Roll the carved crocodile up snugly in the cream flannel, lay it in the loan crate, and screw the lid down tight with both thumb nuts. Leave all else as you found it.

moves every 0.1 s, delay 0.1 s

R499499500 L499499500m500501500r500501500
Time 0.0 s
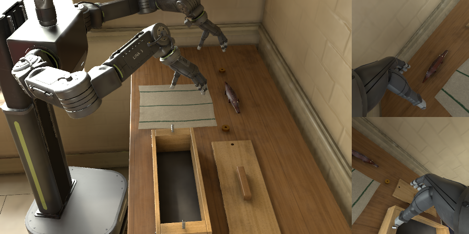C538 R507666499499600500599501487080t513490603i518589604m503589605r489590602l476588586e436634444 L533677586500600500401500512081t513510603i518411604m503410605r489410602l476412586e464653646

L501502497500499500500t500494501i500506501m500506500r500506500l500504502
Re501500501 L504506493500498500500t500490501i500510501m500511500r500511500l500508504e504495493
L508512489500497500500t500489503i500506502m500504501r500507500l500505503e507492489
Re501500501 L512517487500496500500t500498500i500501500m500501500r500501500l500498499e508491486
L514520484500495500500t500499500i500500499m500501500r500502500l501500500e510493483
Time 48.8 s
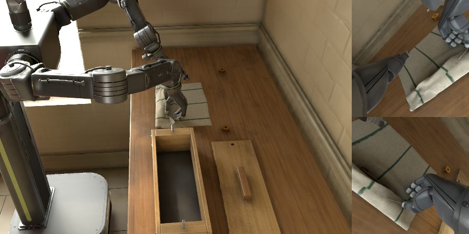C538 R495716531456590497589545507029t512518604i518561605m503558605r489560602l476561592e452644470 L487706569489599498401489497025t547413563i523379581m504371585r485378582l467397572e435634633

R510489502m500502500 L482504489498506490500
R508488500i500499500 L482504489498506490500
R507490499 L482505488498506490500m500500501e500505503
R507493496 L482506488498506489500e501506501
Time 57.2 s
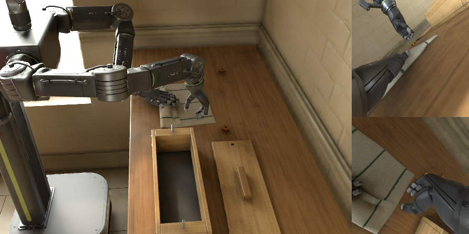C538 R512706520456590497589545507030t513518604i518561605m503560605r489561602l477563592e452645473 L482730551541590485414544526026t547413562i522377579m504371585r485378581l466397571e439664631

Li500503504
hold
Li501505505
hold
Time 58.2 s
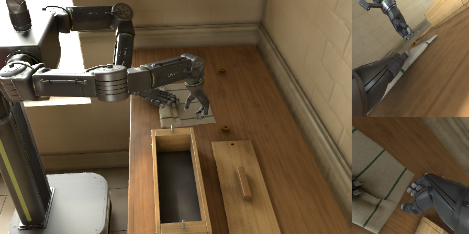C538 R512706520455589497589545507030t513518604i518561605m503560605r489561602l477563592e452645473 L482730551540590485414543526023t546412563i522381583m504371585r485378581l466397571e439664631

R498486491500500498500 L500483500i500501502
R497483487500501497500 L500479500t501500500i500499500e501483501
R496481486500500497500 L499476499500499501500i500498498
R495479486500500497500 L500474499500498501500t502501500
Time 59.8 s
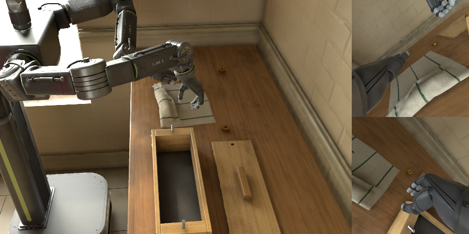C538 R507686506465594497594535506030t513518604i518561605m503560605r489561602l477563592e443630457 L487704550525596491404524488025t547413563i523379581m504371585r485378581l466397571e442641622

hold
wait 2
Lt503501501i500501502m500500501
Lt516516510i498508509m500505506r500502502
Lt518540525i497517515m500515513r502509509l502503503
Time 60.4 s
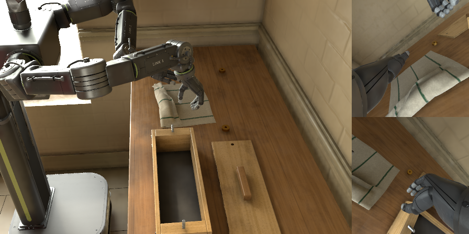C538 R507686506465594497594535506030t513518604i518561605m503560605r489561602l477563592e443630457 L486704550525596491404524488026t549414563i523380582m504371585r485378582l466397571e442641622

Lt499563537i496523518m499528517r503516513l504506507
Lt463576533i497522514m499528513r503521515l507511511
Lt454561518i498516508m500521507r503521512l508512511
Lt465536504i499509504m500513503r502516507l505508507
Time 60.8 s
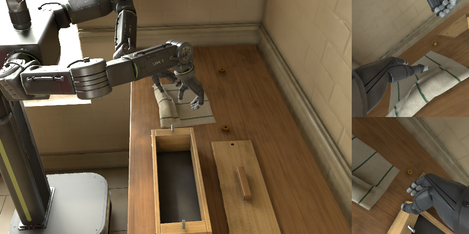C538 R507686506465594497594535506030t513518604i518561605m503560605r489561602l477563592e443630457 L487704550525596491404524488069t542485605i518405602m503401604r488397597l472404580e442641622

Lt484517497m500507501l503505504
Lt490507498
Lt494503499
L500500501
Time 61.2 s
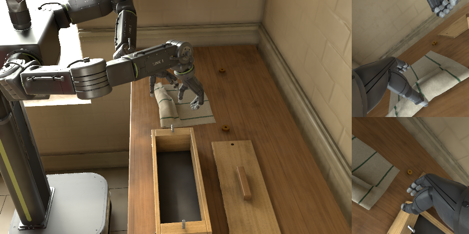C538 R507686506465594497594535506030t513518604i518561605m503560605r489561602l477563592e443630457 L487704550525596491404524488081t515510603i518411604m503410605r490410602l476412586e442641622

R499500500
Re502498501 Le501499499
Re502494501 L499500501e502496498
Re503490501 Le503494497
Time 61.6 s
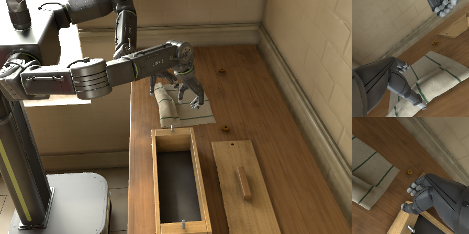C538 R507686506465594497594535506030t513518604i518561605m503560605r489561602l477563592e443629456 L487704550525596491404524488081t513511603i518411604m503411605r490410602l476412586e442640622

R498500501e504488501 Le503493496
Re504487501 Le504492496
Re504486501 L499500500e503491495
Re504486501 Le503492495
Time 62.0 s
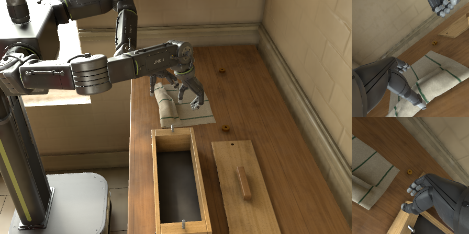C538 R507686506465594497594535506030t513518604i518561605m503560605r489561602l477563592e444625456 L487704550525596491404524488081t513511603i518411604m503411605r490410602l476412586e443637621

Re504486502 Le503491495
R499499500e504487502 Le502492496
Re504488502 Le502492496
Re504490502 L498499501e501494497
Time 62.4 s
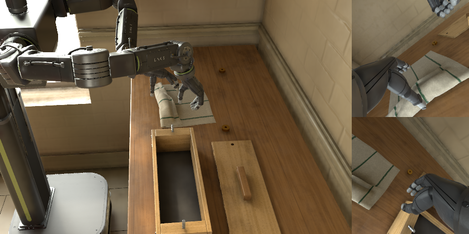C538 R507686506465594497594535506030t513518604i518561605m503560605r489561602l477563592e445620456 L487704550525596491404524488081t513511603i518411604m503411605r490410602l476412586e444635619

R498498501 L499498501e501495498
Le500498498
hold
R499499500
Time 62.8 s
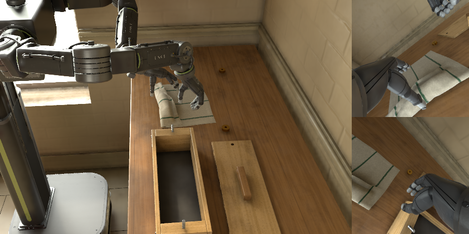C538 R507686506465594497594535506030t513518604i518561605m503560605r489561602l477563592e445618457 L487704550525596491404524488081t513511603i518411604m503411605r490410602l476412586e444633619

R499499500
hold
hold
R495500504502500498500t500495500i500505500m500505500r500505500l500505500 L497499505500500499500t500495501i500505501m500505500r500506500l500504502
R490502509504500497500t500490500i500511500m500511500r500511500l500510500 L494498510500500497500t500490501i500510501m500510500r500512500l500508504
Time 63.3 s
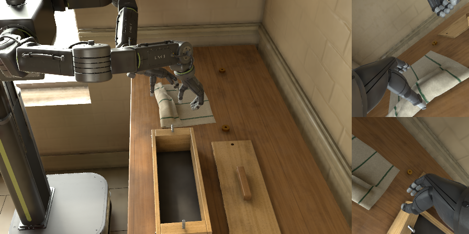C538 R507686507466594498594534507035t513516605i518563606m503563605r489563602l477566592e445618456 L487704551526596491404525488081t513508604i518414605m503413605r490413602l476414587e444633619

R485504514505500495500t500490500 L492498516499500496500t500489501i500513501m500512500r500513500l500508504
R482504517506500494500 L491498519499501495500t500491500i500508500m500507500r500505500
R480505520506500493500 L491498521499501494500t500494501i500502500m500501500r500504500l500505502e494499518
R480507521507500492500r500501500l500501500e496500493 L491498522499501493500t500499500i500501500m500502500r500503500l500504502
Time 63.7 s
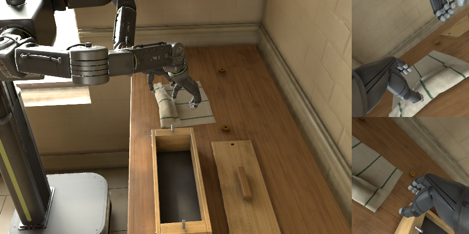C538 R503688511472596503596528508051t512508605i518571605m503571605r489571602l477573592e443618453 L485704556530595490405529488062t513497605i518424606m503422605r490422602l476421590e442634624

R479509522507499492500 L491499522499500493500t500498500m500501500
R479510522507499491500 L491499521499500492500t500494500i500503500m500502500
R479512524507499491500 L491500520499500492500t499498500i500502500m500503500
R480514525507499491500 L491500518499500491500t500497500m500502500
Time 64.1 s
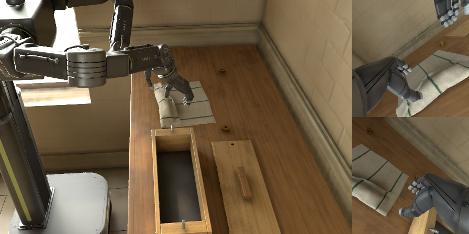C538 R496692520482598511598516511052t512507604i518571605m503571605r489572602l477574592e442619451 L482703563539591489408538488055t513494605i518426606m503425605r490425602l476424591e440634630

R480515526507499491500 L492501515499501491500t500502500m500502500
R482515526506499491500 L492501511498501491500t500498500i500501500e490519516
R482516526505500491500 L491501502497502491500t500502500i500500499e479548525
R484516526504500491500 L493501503498501490500i500500499e463575533
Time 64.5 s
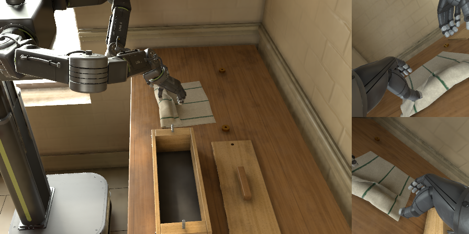C538 R491696527491598516599507512052t512507604i518571605m503571605r489572602l477574592e443624452 L480704566547587487412546489054t513493605i518427605m503426605r490425602l476424591e436640636

R485516526504500491500 L494501505500500490500i500499500e455582530
R487516526503500491500 L496501509501499489500e456571521
R489517524502500492500 L497502508502499489500e466551511
R491518522502500492500 L497503505501499489500e476535504
